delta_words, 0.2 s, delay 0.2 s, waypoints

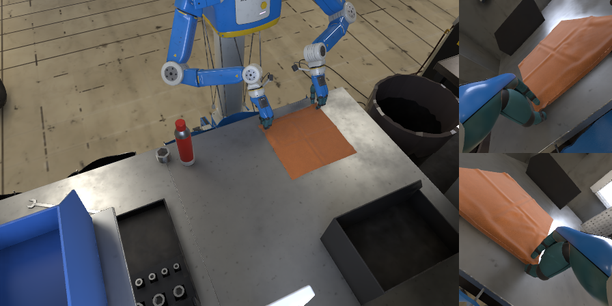R 140 984 844, 0 100 0, 40 0 -92, 8, tips 15 31 124, 15 62 125, 7 44 74. L 371 984 959, 0 100 0, -40 0 92, 9, tips 15 -29 125, 15 -64 125, 6 -43 74. Base. Camera 999, 0 82 58, 100 1 0

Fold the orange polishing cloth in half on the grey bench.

R right 2 down 2 near 6 tipaway 0 close 8t500505500i500495500m500500500 L right 2 down 2 near 6 tipaway 0 close 9t500493499i500505500m500500500 B500500500
